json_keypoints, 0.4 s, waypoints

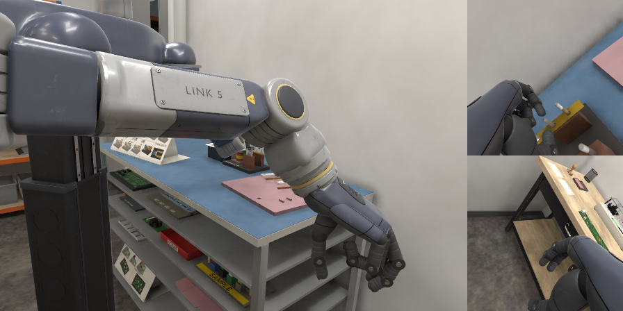R 492 -239 175, 1 0 -100, 100 0 1, 49, tips 15 14 125, 24 79 126, 6 78 125, -10 40 66, -21 40 60. L 230 799 86, 8 10 -99, -71 -69 -13, 11, tips 18 -28 106, 18 -66 108, 6 -43 72, -10 -40 62, -22 -39 57. Base. Camera 411 -642 428, -19 95 -25, 98 20 4
{"right": {"points": [491.8, -238.8, 295.1, 457.9, -239.4, 175.0, 527.0, -239.4, 175.3], "thumb": [15.0, 14.4, 124.5], "index": [23.9, 78.7, 125.6], "middle": [5.9, 78.4, 125.4], "ring": [-10.2, 39.8, 66.5], "little": [-21.3, 39.6, 59.7]}, "left": {"points": [220.5, 786.5, 205.3, 219.2, 787.8, 84.2, 241.5, 809.6, 88.3], "thumb": [17.8, -28.1, 106.3], "index": [18.3, -65.8, 108.1], "middle": [6.2, -43.2, 72.0], "ring": [-9.9, -40.5, 62.1], "little": [-21.7, -39.2, 56.9]}, "base": [0.0, 0.0, 0.000]}

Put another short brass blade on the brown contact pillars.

{"right": {"points": [491.9, -239.2, 295.0, 458.0, -239.8, 174.8, 527.2, -239.8, 175.2], "thumb": [15.1, 14.2, 124.5], "middle": [5.8, 77.5, 125.4], "ring": [-10.3, 39.9, 66.4], "little": [-21.7, 39.6, 59.1]}, "left": {"points": [248.7, 765.2, 242.6, 250.0, 761.8, 121.6, 262.7, 790.5, 125.1], "thumb": [18.2, -28.2, 106.5], "index": [18.1, -65.8, 108.1], "middle": [6.2, -43.5, 73.9], "ring": [-9.9, -39.9, 65.7], "little": [-20.7, -39.3, 59.4]}, "base": [0.1, 0.0, 0.000]}
